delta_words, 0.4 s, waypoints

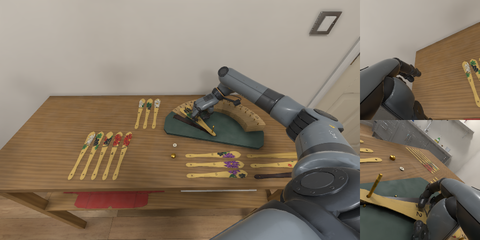R 93 547 531, -19 98 -8, -94 -20 -27, 11, tips 18 27 108, 26 66 109, 6 44 75, -13 40 66. L -487 274 206, 0 100 0, 42 0 -91, 96, tips 17 13 122, 29 -106 123, 6 -107 125, -18 -107 121. Base. Head -25 46. Camera 569, 0 72 70, 100 0 0

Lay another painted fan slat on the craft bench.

R down 1 ccw 1 close 7t500505500i500495500m500500500r500500500 L away 1 B500500500
